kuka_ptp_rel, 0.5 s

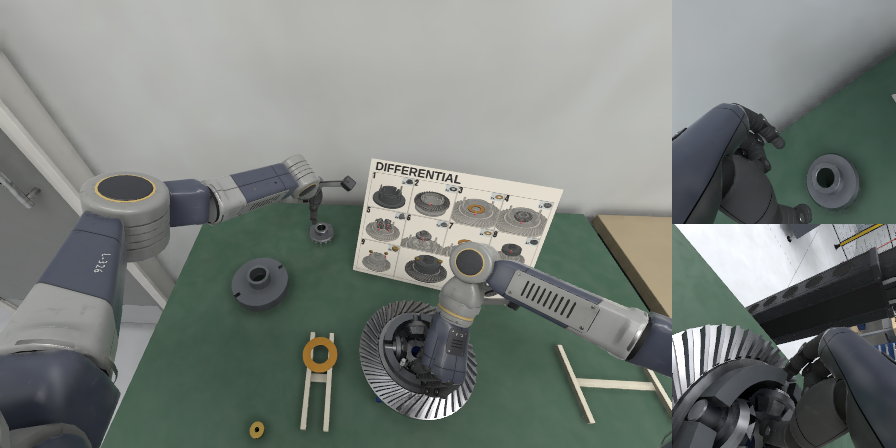R joints 53 64 -105 95 102 -93 -142, 300 -151 97, -2 34 -94, -100 0 2, 26, tips 15 17 125, 15 71 125, 7 45 63, -11 43 56, -22 42 51. L joints 11 80 -108 45 64 -42 53, 704 90 111, 0 0 -100, -100 0 0, 42, tips 15 -8 124, 15 -85 125, 6 -44 74, -10 -40 66, -22 -39 59. Torso joints 701. Base. Camera 114 3 711, 67 4 -74, 5 -100 0

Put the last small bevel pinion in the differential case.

R: PTP_REL {A1 0.30, A2 0.98, A3 1.36, A4 1.56, A5 1.09, A6 -1.12, A7 1.32}
R: GRIP(37.8)
R: SET_thumb({thumb_x 0.2, thumb_y -5.1, thumb_z 0.2})
R: SET_index({index_x -0.4, index_y 12.2, index_z 0.8})
R: SET_middle({middle_x 0.0, middle_y -1.6, middle_z 9.1})
R: SET_ring({ring_x 0.3, ring_y -2.2, ring_z 7.1})
R: SET_little({little_x 0.4, little_y -2.0, little_z 6.7})
L: PTP_REL {A1 0.02, A2 0.01, A3 -0.02, A4 0.07, A5 -0.05, A6 -0.01, A7 0.08}
L: GRIP(41.7)
